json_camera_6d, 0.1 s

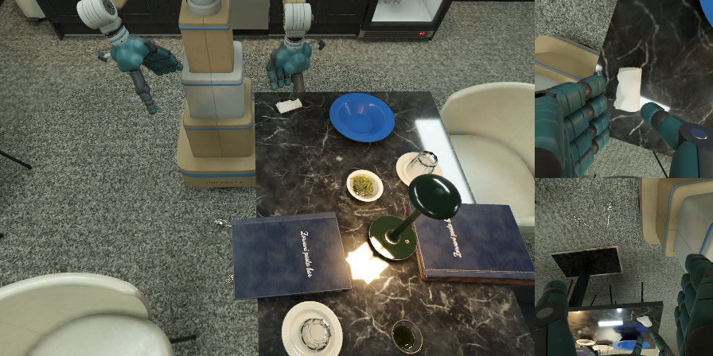R -356 -305 1046, 35 52 78, 11 -85 51, 156, tips 0 -96 181, 43 93 184, 14 93 184, -14 93 184, -43 93 184. L 77 -324 1133, -3 51 86, 42 79 -45, 46, tips 0 38 180, 43 -34 184, 14 -34 184, -14 -34 184, -43 -34 184. Camera 1630, 2 -51 -86
{"right": {"position": [-0.356, -0.305, 1.046], "rotation": [-0.930, 0.089, 0.356, 0.115, -0.851, 0.513], "gripper": 0.156, "thumb": [0.000, -0.096, 0.181], "index": [0.043, 0.093, 0.184], "middle": [0.014, 0.093, 0.184], "ring": [-0.014, 0.093, 0.184], "little": [-0.043, 0.093, 0.184]}, "left": {"position": [0.077, -0.324, 1.133], "rotation": [0.906, -0.352, 0.236, 0.422, 0.787, -0.449], "gripper": 0.046, "thumb": [0.000, 0.038, 0.180], "index": [0.043, -0.034, 0.184], "middle": [0.014, -0.034, 0.184], "ring": [-0.014, -0.034, 0.184], "little": [-0.043, -0.034, 0.184]}}

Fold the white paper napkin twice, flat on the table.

{"right": {"position": [-0.356, -0.305, 1.046], "rotation": [-0.930, 0.089, 0.356, 0.115, -0.851, 0.513], "gripper": 0.156, "thumb": [0.000, -0.096, 0.181], "index": [0.043, 0.093, 0.184], "middle": [0.014, 0.093, 0.184], "ring": [-0.014, 0.093, 0.184], "little": [-0.043, 0.093, 0.184]}, "left": {"position": [0.073, -0.324, 1.132], "rotation": [0.809, -0.498, 0.312, 0.587, 0.708, -0.392], "gripper": 0.043, "thumb": [0.000, 0.037, 0.180], "index": [0.043, -0.033, 0.184], "middle": [0.014, -0.033, 0.184], "ring": [-0.014, -0.033, 0.184], "little": [-0.043, -0.033, 0.184]}}
